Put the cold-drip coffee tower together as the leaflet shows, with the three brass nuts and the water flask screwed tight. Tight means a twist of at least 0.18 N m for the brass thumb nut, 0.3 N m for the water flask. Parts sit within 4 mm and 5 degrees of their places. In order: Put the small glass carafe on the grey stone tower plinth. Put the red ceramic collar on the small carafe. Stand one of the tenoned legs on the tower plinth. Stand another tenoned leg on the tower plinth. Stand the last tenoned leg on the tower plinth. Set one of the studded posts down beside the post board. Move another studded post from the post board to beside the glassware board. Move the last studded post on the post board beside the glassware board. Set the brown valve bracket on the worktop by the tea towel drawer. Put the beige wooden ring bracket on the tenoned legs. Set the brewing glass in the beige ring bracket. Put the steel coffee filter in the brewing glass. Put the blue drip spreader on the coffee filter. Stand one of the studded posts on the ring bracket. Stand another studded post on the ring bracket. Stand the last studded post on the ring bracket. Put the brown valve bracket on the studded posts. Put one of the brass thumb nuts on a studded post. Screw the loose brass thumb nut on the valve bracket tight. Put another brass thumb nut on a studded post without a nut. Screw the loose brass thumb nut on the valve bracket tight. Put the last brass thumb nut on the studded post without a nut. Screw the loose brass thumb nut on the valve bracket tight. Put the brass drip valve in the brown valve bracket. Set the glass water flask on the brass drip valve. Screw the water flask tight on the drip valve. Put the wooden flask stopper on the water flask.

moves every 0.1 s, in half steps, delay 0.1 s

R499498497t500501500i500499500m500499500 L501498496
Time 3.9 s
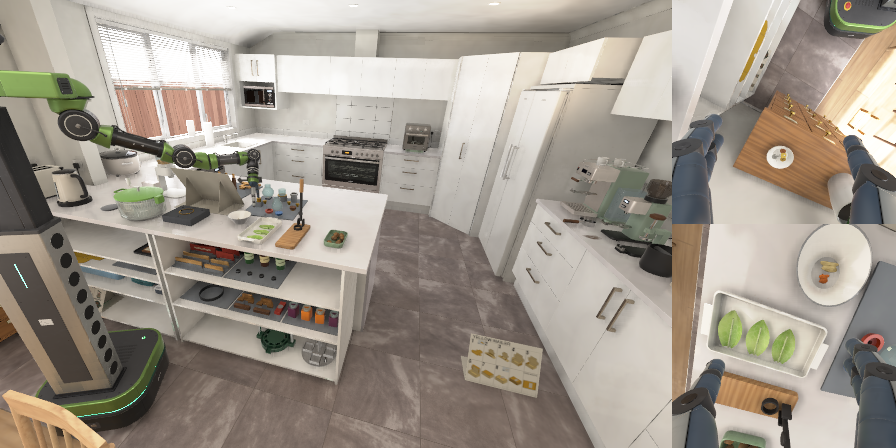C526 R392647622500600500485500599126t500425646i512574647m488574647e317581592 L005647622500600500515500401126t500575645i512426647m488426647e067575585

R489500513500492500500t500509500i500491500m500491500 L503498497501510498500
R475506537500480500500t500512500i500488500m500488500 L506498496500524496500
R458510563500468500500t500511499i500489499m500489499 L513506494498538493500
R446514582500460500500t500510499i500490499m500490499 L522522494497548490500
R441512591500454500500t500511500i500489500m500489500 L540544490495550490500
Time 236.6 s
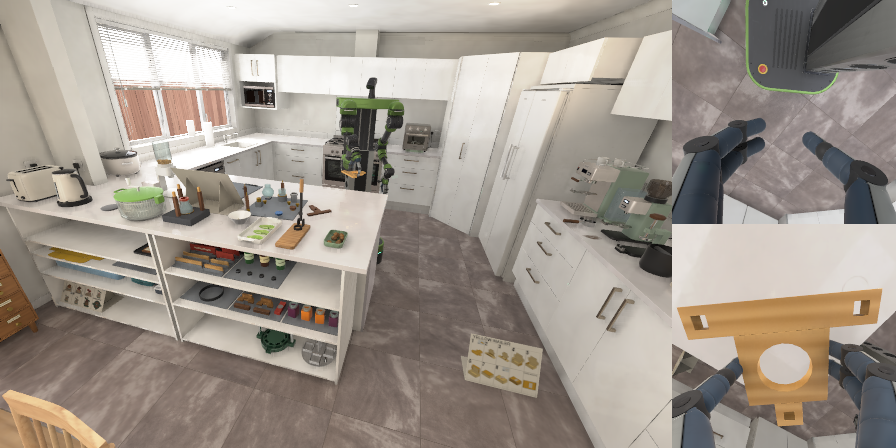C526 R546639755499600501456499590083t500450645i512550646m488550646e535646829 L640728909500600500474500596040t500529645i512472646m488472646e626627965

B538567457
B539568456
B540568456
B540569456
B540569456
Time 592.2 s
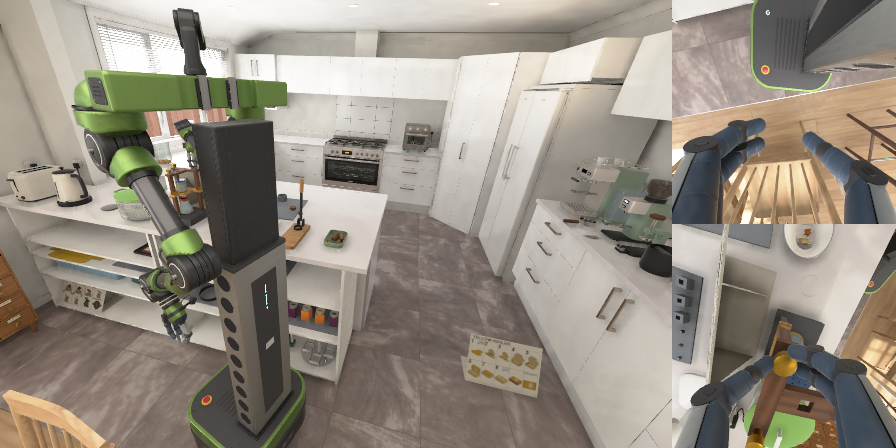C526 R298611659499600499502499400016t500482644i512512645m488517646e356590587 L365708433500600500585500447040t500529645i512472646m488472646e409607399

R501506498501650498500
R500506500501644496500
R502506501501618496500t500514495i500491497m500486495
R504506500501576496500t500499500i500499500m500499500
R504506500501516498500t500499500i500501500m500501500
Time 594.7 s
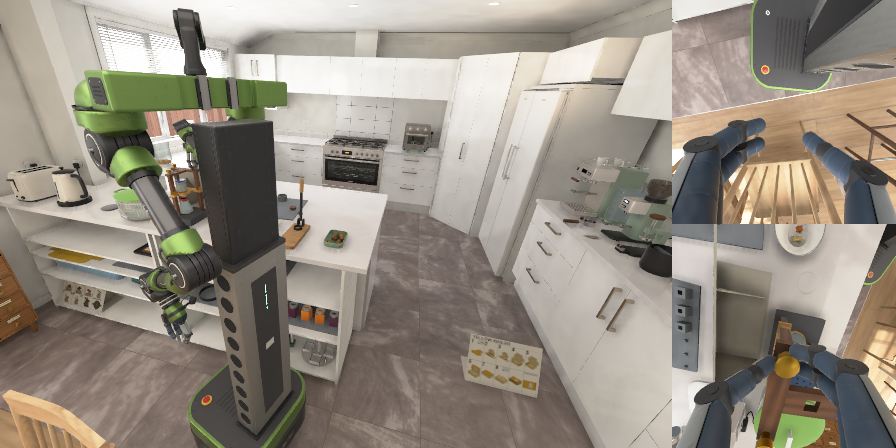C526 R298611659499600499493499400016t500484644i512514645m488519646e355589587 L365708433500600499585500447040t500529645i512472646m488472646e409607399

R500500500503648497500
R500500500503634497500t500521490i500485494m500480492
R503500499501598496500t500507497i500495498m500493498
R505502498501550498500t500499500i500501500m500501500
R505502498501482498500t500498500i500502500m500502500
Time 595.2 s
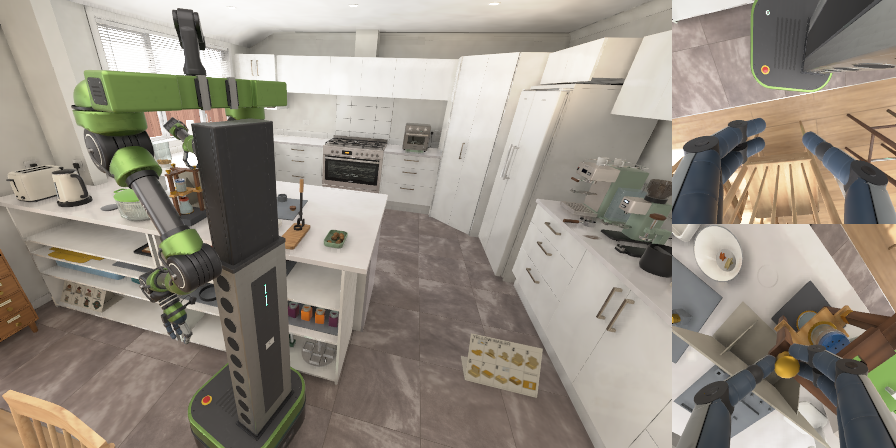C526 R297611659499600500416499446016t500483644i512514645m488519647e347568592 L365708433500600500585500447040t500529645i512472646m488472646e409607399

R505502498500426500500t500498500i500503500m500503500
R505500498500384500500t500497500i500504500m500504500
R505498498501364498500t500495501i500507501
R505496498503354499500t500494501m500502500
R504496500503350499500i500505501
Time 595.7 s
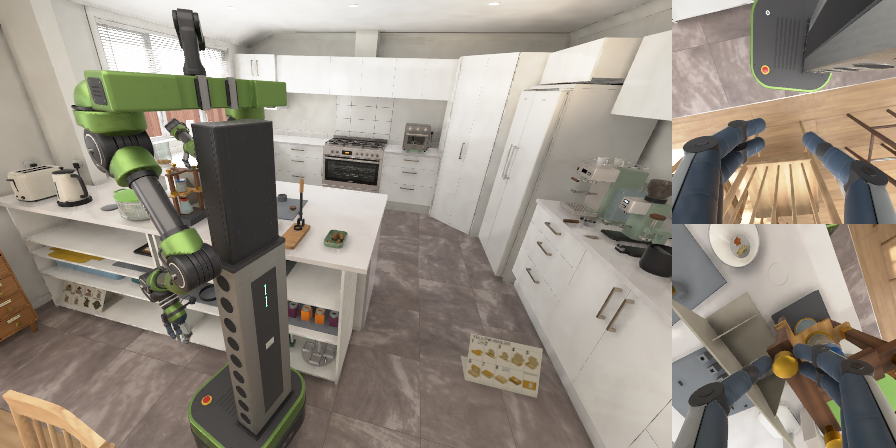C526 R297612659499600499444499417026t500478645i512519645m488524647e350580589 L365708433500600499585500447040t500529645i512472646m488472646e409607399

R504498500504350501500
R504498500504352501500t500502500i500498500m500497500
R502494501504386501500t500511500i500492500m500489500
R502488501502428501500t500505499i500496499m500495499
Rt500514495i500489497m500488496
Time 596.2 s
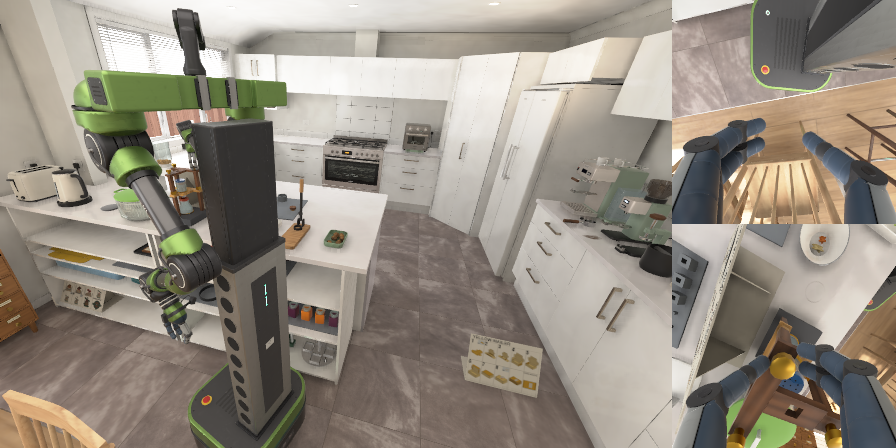C526 R298612659500600500537500407026t500478645i512521646m488521647e359594587 L365708433500600500585500447040t500529645i512472646m488472646e409607399

R501496498t500523488i500483493m500482492
R501500496t500526486i500480492m500478490
R502504494499502502500t500523488i500484493
R504504495499536502500t500519492i500487495m500480492
R503504497500580500500t500517493i500489496m500482493
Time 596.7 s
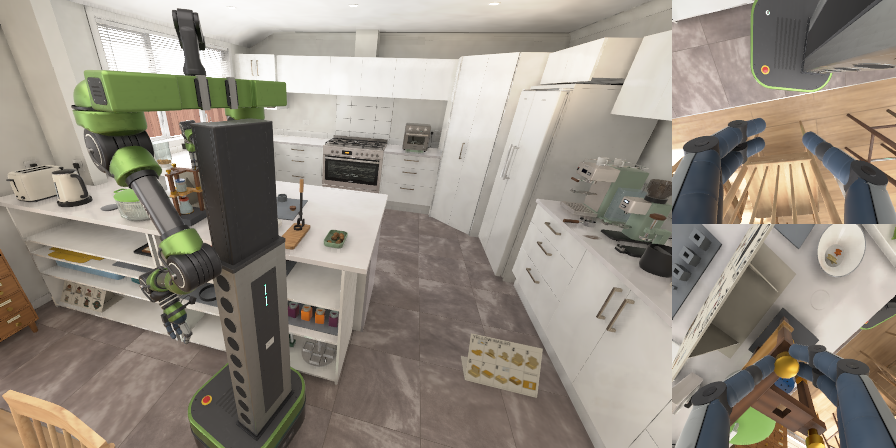C526 R298611659500600500550500413016t500483643i512514644m488518646e360594588 L365708433500600499585500447040t500529645i512472646m488472646e409607399

R501502496500620500500t500518493i500487496m500481493
R499502497501642498500t500522490i500485494m500479491
R499502497503650499500t500524488i500483493m500476490
R498502499503654499500t500526487i500482492
R501502498503650499500m500475489
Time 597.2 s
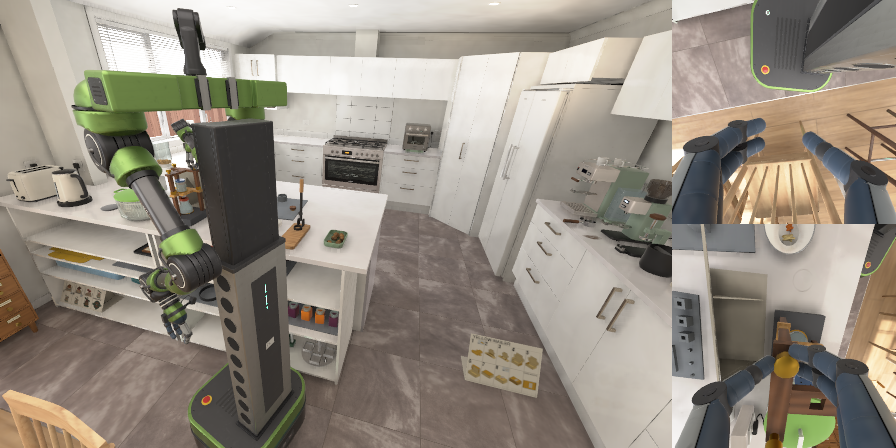C526 R298611659499600498482498402015t500483643i512514645m488518646e354587588 L365708433500600500585500447040t500529645i512472646m488472646e409607399

R502502501501644498500
R504500500501618496500
R506500500501576496500
hold
R505500498501514498500
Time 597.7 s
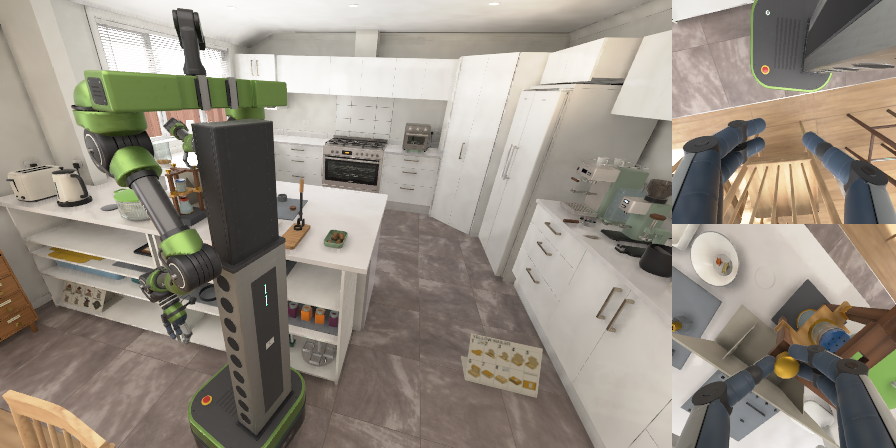C526 R297612659499600500413499450015t500484643i512513644m488518646e346566593 L365708433500600500585500447040t500529645i512472646m488472646e409607399

hold
hold
hold
R503500499t500513495i500491497m500487496
R503500499500492500500t500499500i500499500m500499500
R500502500500460500500t500499500i500501500m500501500
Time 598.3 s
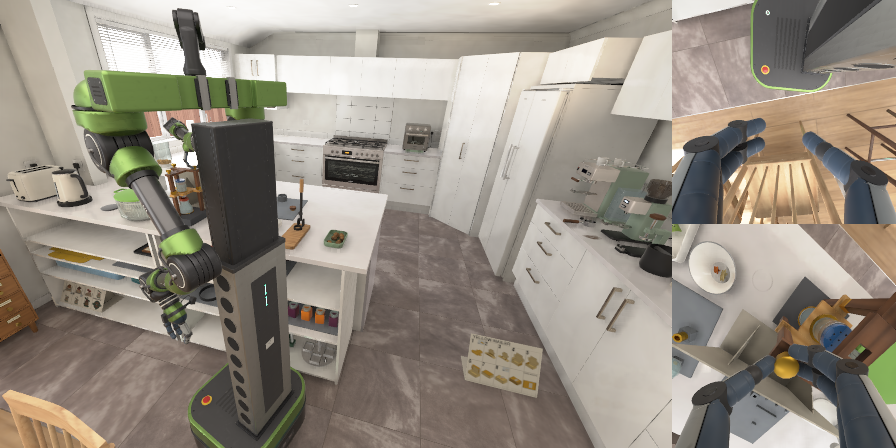C526 R298612659500600500410500455016t500483643i512513644m488518646e346564593 L365708433500600500585500447040t500529645i512472646m488472646e409607399

R501502498500422500500t500498500i500503500m500503500
R501502498500386500500t500498500i500504500m500504500
R503500497503366499500
R505498498503354499500
R505496498504352500500t500499499
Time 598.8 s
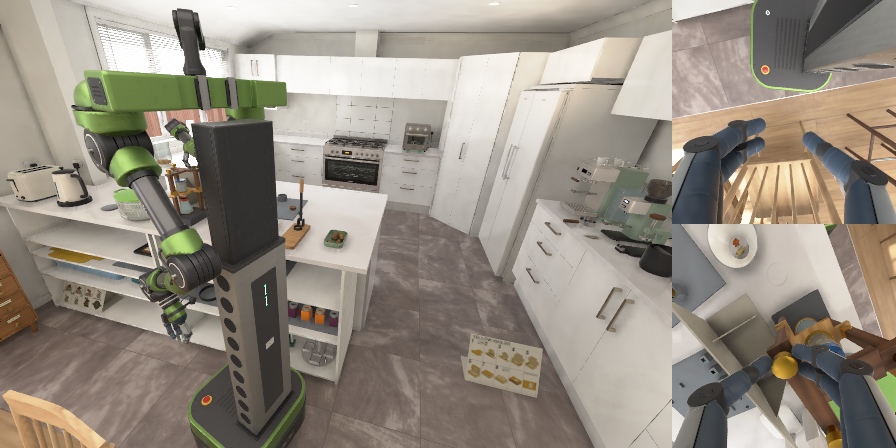C526 R297612659499600499443498418024t500479644i512517645m488522646e350579589 L365708433500600499585500447040t500529645i512472646m488472646e409607399

R505496498502350501500
R504498500502350501500t500498502i500502502m500499501
R502494501504380501500t500507502i500499502m500496500
R502490501504424501500t500496502i500498501m500495500
Ri500495500m500494500
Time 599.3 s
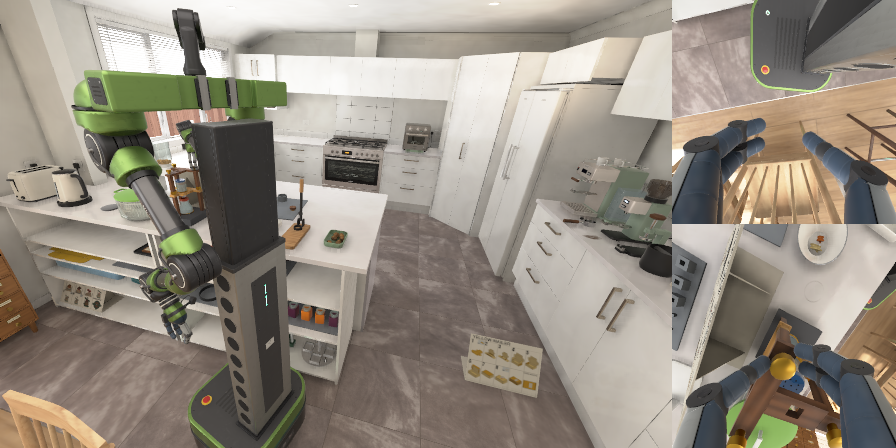C526 R298612659501600499536499407026t500478645i512519646m488522647e359593587 L365708433500600500585500447040t500529645i512472646m488472646e409607399

R503494499m500495500
R503500499499496502500t500503499i500499499m500499499
R501504498499500502500t500517494i500491496m500491496
R501504496500532500500t500527489i500483493m500483493
R503502497500576500500t500529486i500479490m500478490
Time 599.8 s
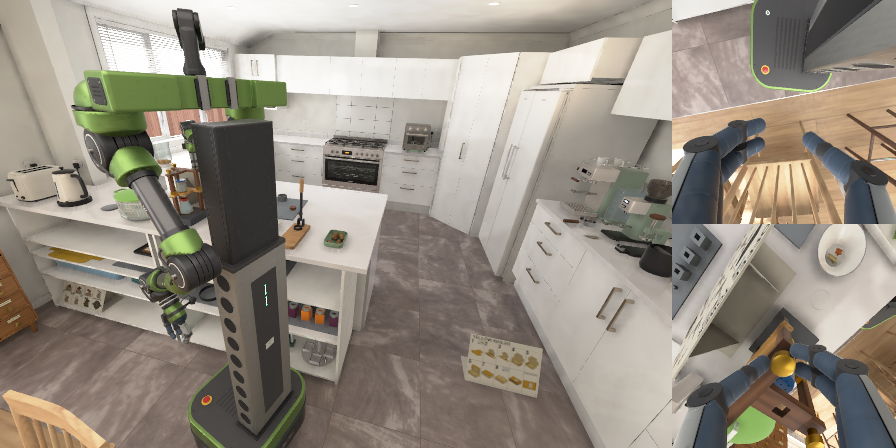C526 R298611659500600500550500414020t500479645i512514646m488516646e360594588 L365708433500600500585500447040t500529645i512472646m488472646e409607399

R501502496500618500500t500526487i500479490m500478490
R501500498500640500500i500479490m500477490
R499500497500650500500
R501500498503652499500t500525488
R501500498503648499500
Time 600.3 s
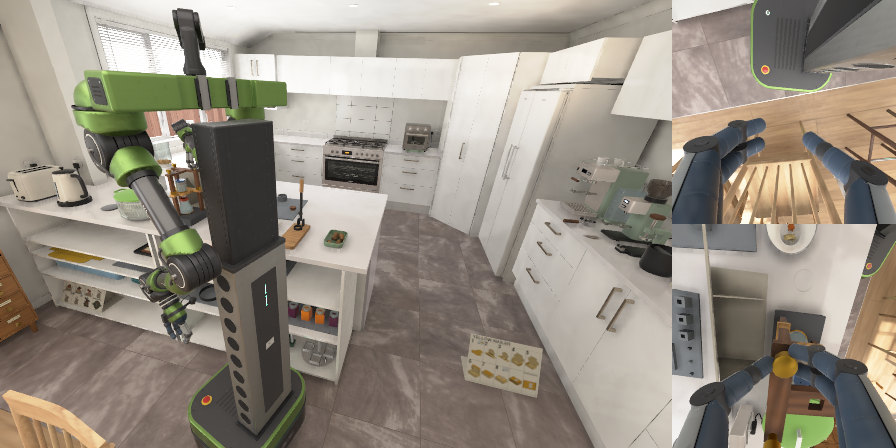C526 R298612658499600499484499401016t500482643i512513645m488516645e354588587 L365708433500600500585500447040t500529645i512472646m488472646e409607399

R502500501501642496500
R502498501501620496500t500514494i500488495m500487495
R504498500501580496500t500501500i500499500m500499500
R505498498501522498500t500499500i500501500m500501500
R505500498500460500500t500498500i500503500m500503500
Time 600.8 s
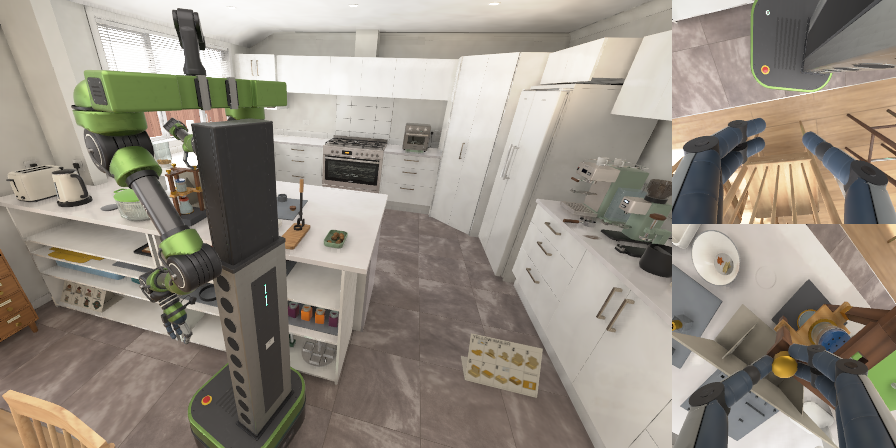C526 R297612659500600500414500449017t500481643i512514645m488517646e346566593 L365708433500600500585500447040t500529645i512472646m488472646e409607399

R503500497500412500500t500497500i500503500m500503500
R503500497500378500500
R503498497500360500500i500502500
R505498498503352499500i500501500
R504498500504350500500
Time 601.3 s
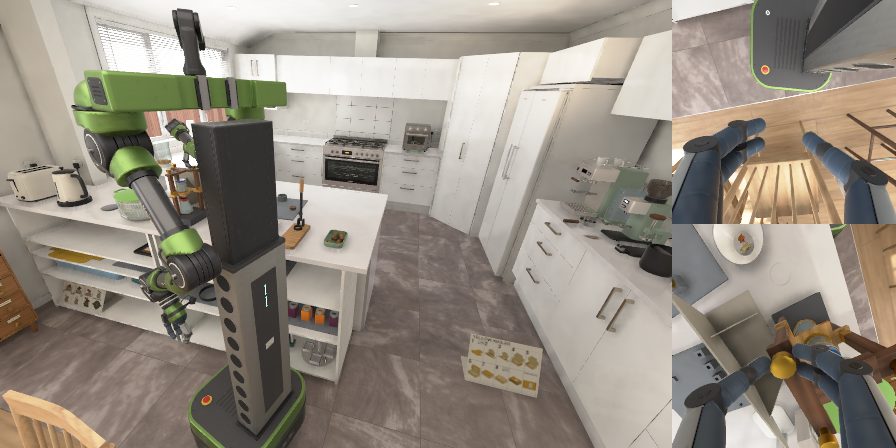C526 R297612659499600499449499414025t500477644i512518645m488520646e350581589 L365708433500600499585500447040t500529645i512472646m488472646e409607399

R504498500504350501500
R504496500504360501500t500501502i500498502m500497501
R504490501502398501500t500508502
R504486501502440501500t500503501i500497500m500496500
R502490501t500500499i500499500m500499500
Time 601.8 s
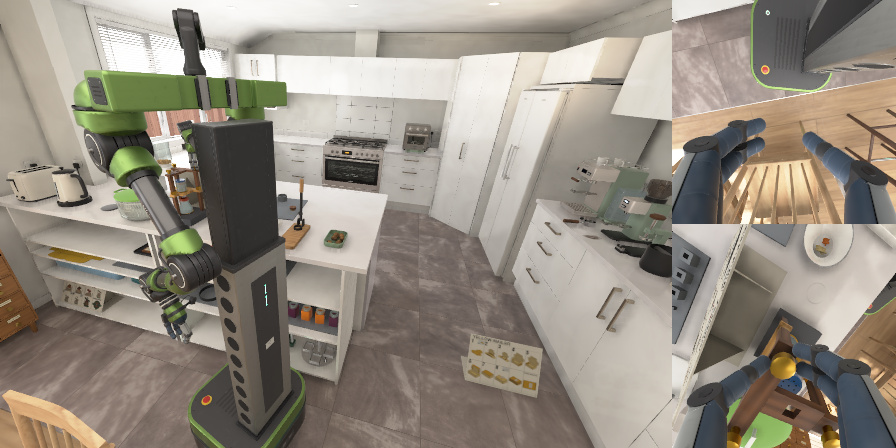C526 R298612659501600500540500408023t500478645i512517647m488519647e359594587 L365708433500600499585500447040t500529645i512472646m488472646e409607399

R501496498t500510495i500490496m500489496
R501502496t500522490i500482493m500481493
R501506496499510502500t500528485i500477489m500476489
R503504497499550502500t500521490i500484493m500482492
R501504496500594500500t500518493i500486494m500484493
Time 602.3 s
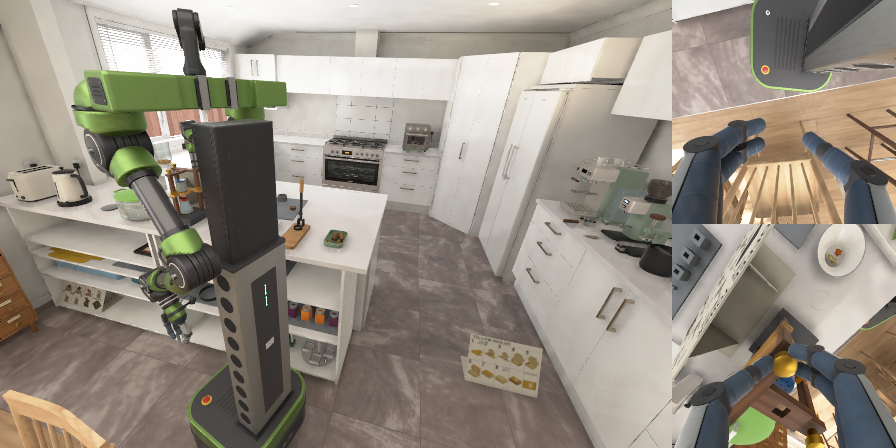C526 R298611659500600500550500413016t500482644i512513646m488517646e360594588 L365708433500600499585500447040t500529645i512472646m488472646e409607399

R501502496500628500500t500519492i500485494m500482493
R499502497501646498500t500522490i500483492m500480491
R499502497503652499500t500525488i500481491m500478490
R500502500503654499500t500526487i500480490m500477489
R503502499503650499500
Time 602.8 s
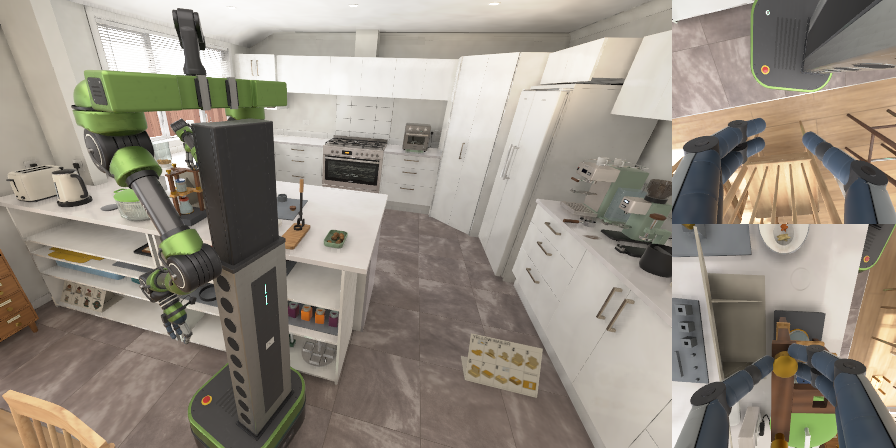C526 R298612658499600498476498403016t500482643i512513645m488517646e353586588 L365708433500600500585500447040t500529645i512472646m488472646e409607399

R504502501501642498500t500521491i500484493m500481492
R504500500501604496500t500508497i500494498m500492498
R505500498501558496500t500499500i500501500m500501500
R505502498501490496500t500498500i500502500m500502500
R505502498501432498500t500497500i500503500m500503500
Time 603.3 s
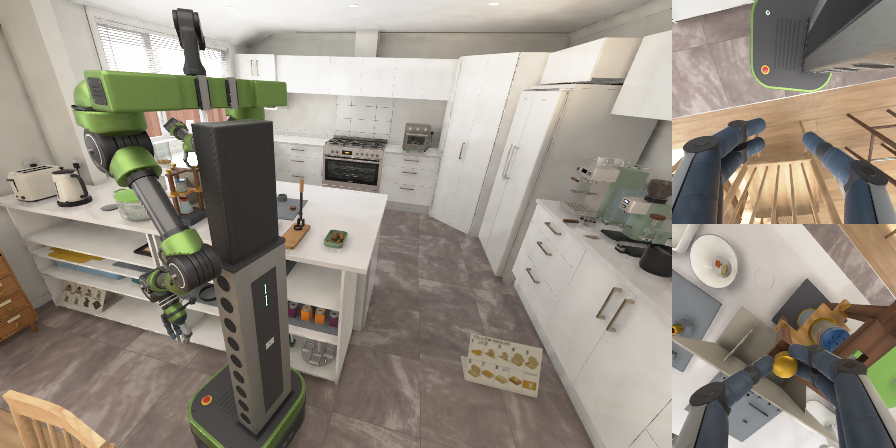C526 R297611659499600500413499451018t500481644i512514646m488518646e346566593 L365708433500600500585500447040t500529645i512472646m488472646e409607399

R504500500500388500500t500497500i500503500m500503500
R505498498500366500500i500503500
R505496498502354501500i500502500
R505496498504352500500t500499501i500505501m500503500
R504498500504350500500i500505501
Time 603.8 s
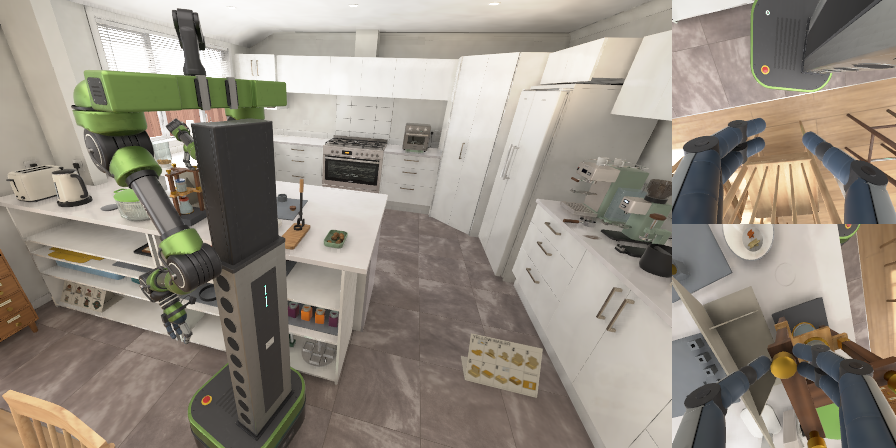C526 R297612659499600498460498409026t500477644i512518646m488521646e352583588 L365708433500600499585500447040t500529645i512472646m488472646e409607399

R504498500504350501500t500498502i500500501m500499500
R502494501504380501500t500507501i500496500m500496500
R504488501502424501500t500509500i500495500
R503488499t500502500i500495500m500495500
Rt500497500i500496500m500495500
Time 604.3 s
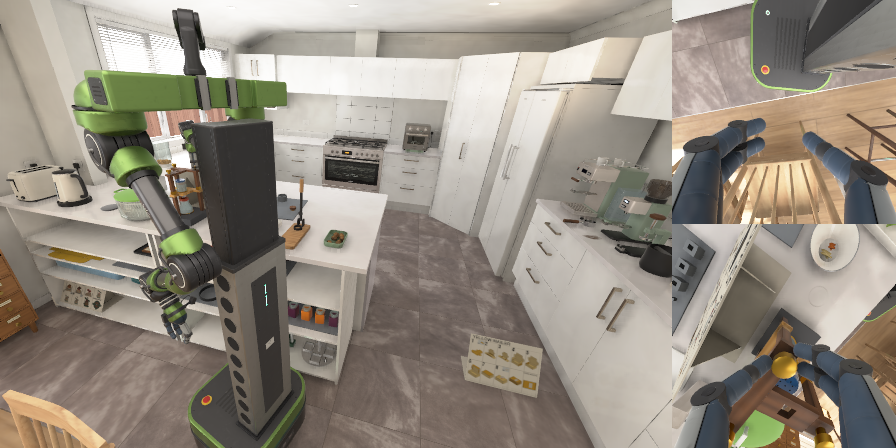C526 R298611659500600500545500411022t500480646i512518646m488520646e360594588 L365708433500600499585500447040t500529645i512472646m488472646e409607399

Rt500509497i500495498m500494498
Rt500523491i500487495m500488495
Rt500531484i500480490m500479490
Ri500479490m500476490
Rm500475489
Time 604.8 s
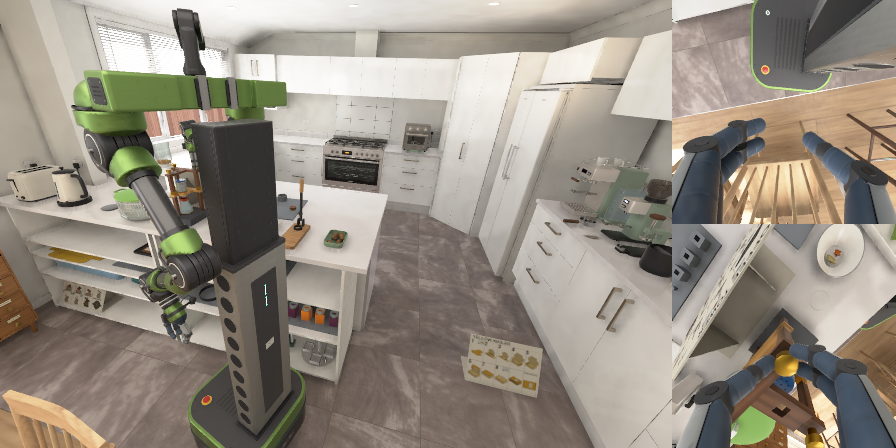C526 R298611659500600500550500413016t500484644i512514646m488519646e360594588 L365708433500600499585500447040t500529645i512472646m488472646e409607399

R501496496t500527486i500478490
R501500496
R501502496501498503500
R501506496501500503500i500479490
R501506496500532500500t500522490i500483493m500480492
R501506496500576500500
R500506496498618499500t500525488i500481492m500478491
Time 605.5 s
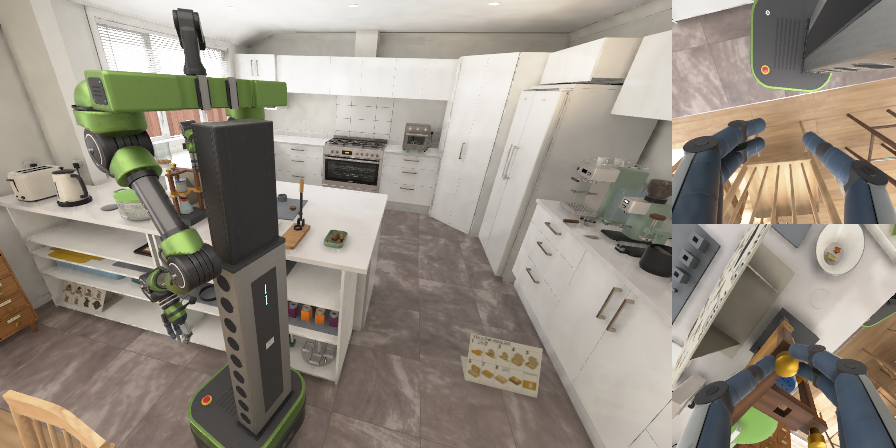C526 R298611659500600500544500410016t500484644i512514645m488518646e360594588 L365708433500600500585500447040t500529645i512472646m488472646e409607399

R500506496500640500500t500528486i500479490m500475489
R499506497501650498500i500478490
R501504498503654499500
R500504500501650496500
R500504500501646496500
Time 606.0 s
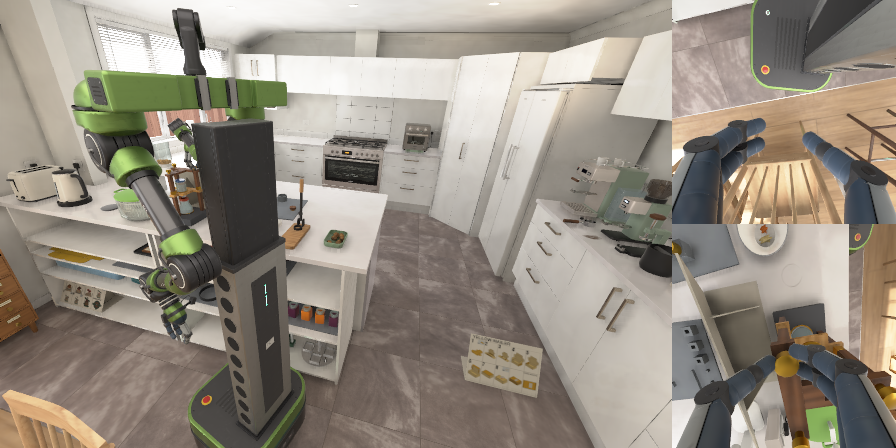C526 R298611658499600499455498411015t500484644i512514645m488518646e352585588 L365708433500600500585500447040t500529645i512472646m488472646e409607399

R502504501501622496500t500516493i500488495m500485495
R504504500501580496500t500502500i500499500m500498500
R505504498501522498500t500499500i500501500m500501500
R505504498501458498500t500498500i500502500m500503500
R505504498500408500500t500497500i500503500m500503500
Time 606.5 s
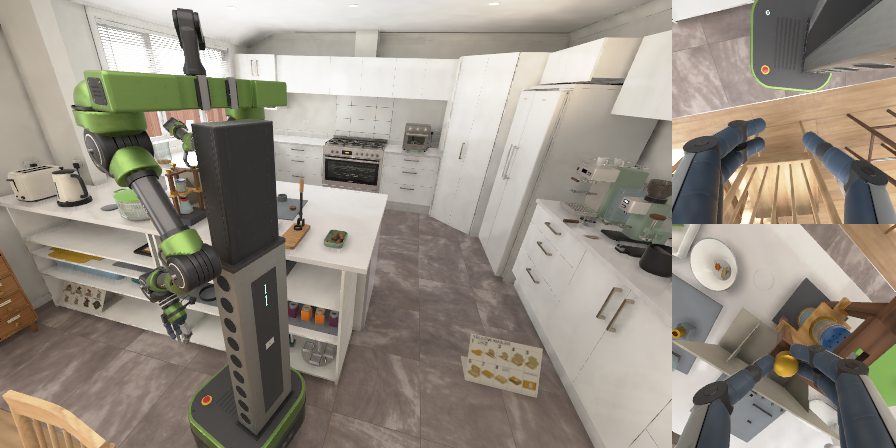C526 R297611659499600500413499450019t500481645i512515646m488520647e346565593 L365708433500600500585500447040t500529645i512472646m488472646e409607399

R505502498500376500500t500495500i500507500m500505500
R505500498503360499500t500494500i500509500m500503500
R507498498503352499500i500506501
R507498498504350500500t500498500
R504498500504350501500
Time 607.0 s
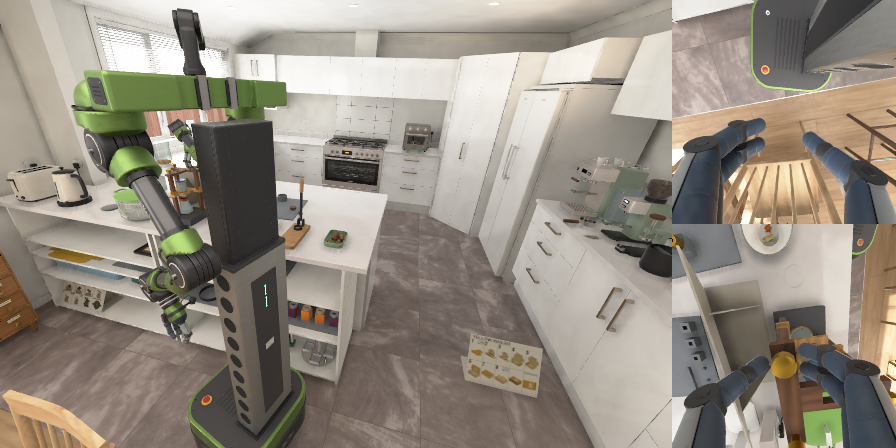C526 R298612659500600499479499402033t500474645i512524646m488524647e352585588 L365708433500600499585500447040t500529645i512472646m488472646e409607399

R503496499504362501500t500505500i500495500m500494500
R502490501504402501500t500506500m500496500
R502488501502444501500t500509498i500493498m500493498
Rt500519493i500484495m500485495
R501498498t500527486i500478491m500477491
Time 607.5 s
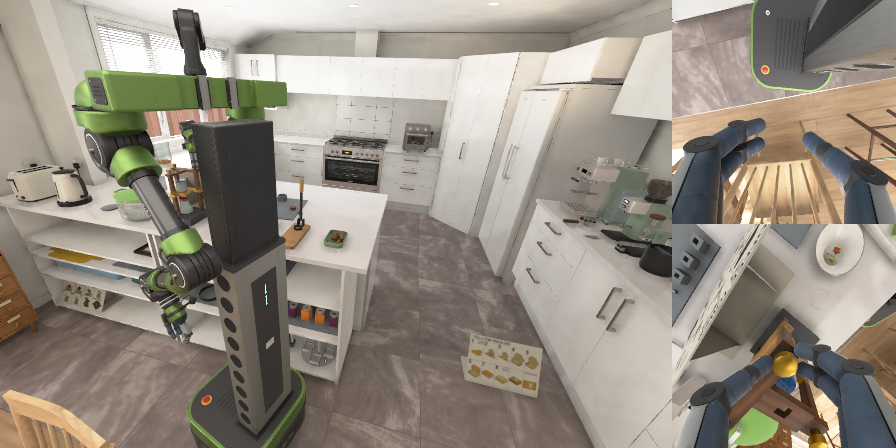C526 R298611659500600500549500413021t500481644i512518645m488519646e360594588 L365708433500600499585500447040t500529645i512472646m488472646e409607399

R501502496t500525487i500481492m500476490
R501504496499514502500t500522489i500484494m500478491
R502504494500554500500t500517493i500488496m500482494
R501502496500598500500
R500502496500630500500t500519492i500487495m500480493
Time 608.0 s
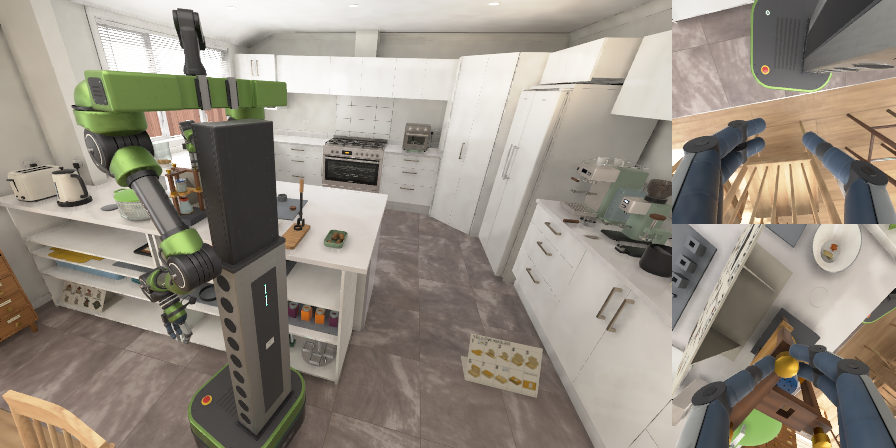C526 R298611659500600500539500408016t500483643i512514645m488518646e360594588 L365708433500600499585500447040t500529645i512472646m488472646e409607399

R499502497500646500500t500522490i500484494m500478491
R499502497503652499500t500525487i500482492m500476489
R501502498503652499500m500475489
R501502498503648497500
R502502501501638496500t500520491i500485494m500480492
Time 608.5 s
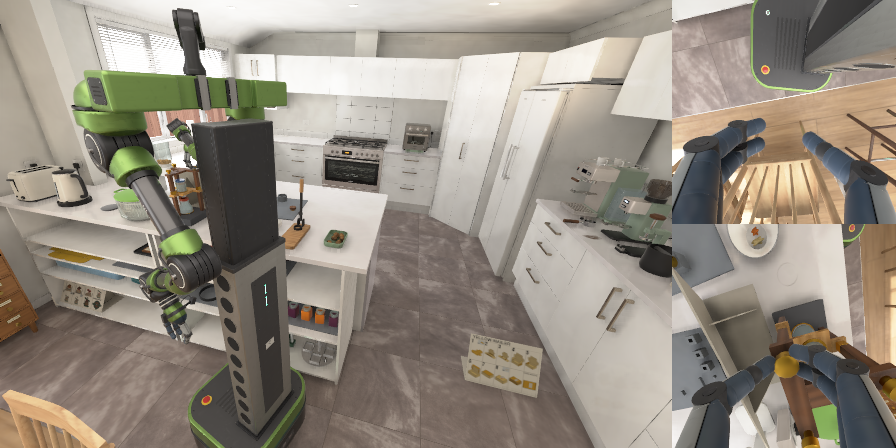C526 R298612658498600499447498415015t500483643i512514644m488518646e351583588 L365708433500600500585500447040t500529645i512472646m488472646e409607399

R503502499501602496500t500508497i500494498m500492498
R504502500501556496500t500499500i500501500m500501500
R504502500501490498500t500498500i500502500m500502500
R504502500501432498500t500498500i500503500m500503500
R503502499500388500500t500498500i500503500m500503500
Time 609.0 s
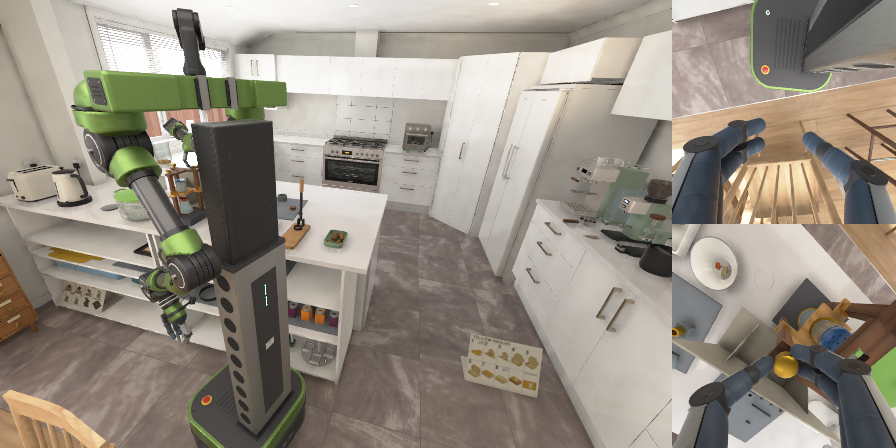C526 R297612659499600500415499447020t500481644i512516645m488520646e346566593 L365708433500600500585500447040t500529645i512472646m488472646e409607399

R505500498502366501500
R506498496503354499500t500499500i500501500
R508498497504352500500
R505498498503350499500
R504498500502350501500t500498502i500502502m500499501
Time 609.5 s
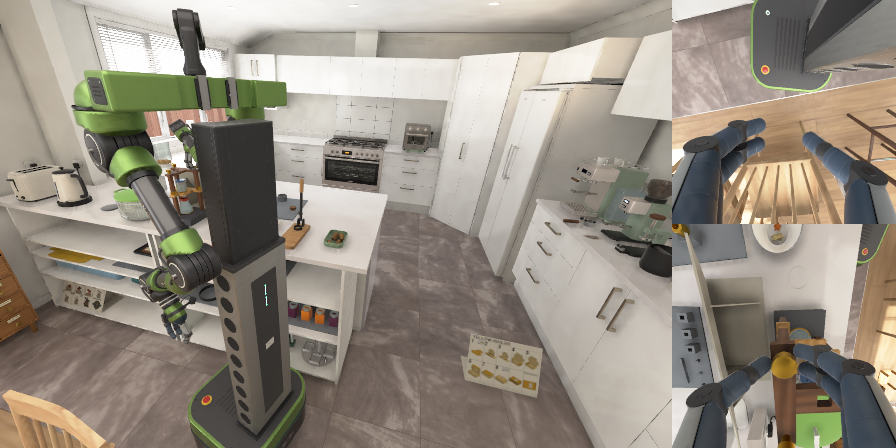C526 R298612658500600499489499401025t500478644i512518645m488523646e353587587 L365708433500600499585500447040t500529645i512472646m488472646e409607399

R502494501502380501500t500496502i500499502m500491501
R502488501504424501500t500497501m500496500
R502488501i500496500m500494499
R503494499t500502499i500499499m500498499
R503502499499496502500t500511497i500494498m500492498
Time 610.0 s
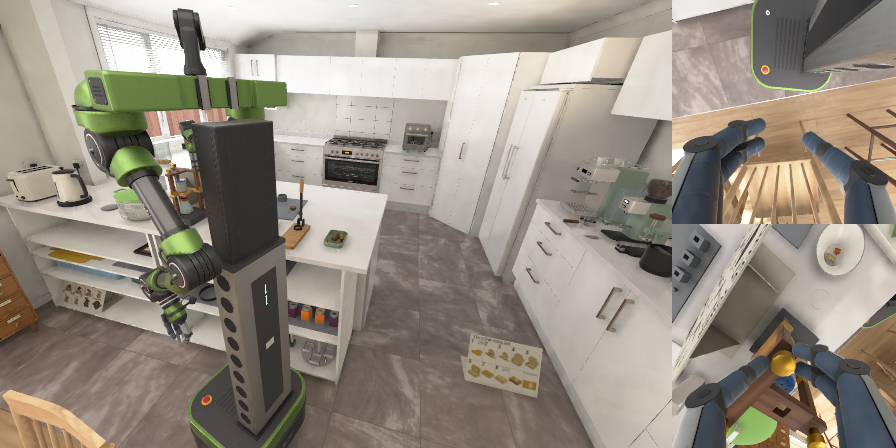C526 R298611659500600501549500413025t500475645i512517647m488517647e360594588 L365708433500600499585500447040t500529645i512472646m488472646e409607399

R503506497499500502500t500521492i500486494m500484494
R503506497500532500500t500527487i500480491m500478490
R501504496500576500500t500519493i500487495m500482493
R501502496498618499500t500519492i500487495m500481492
R499502497500640500500t500522491i500485494m500479491
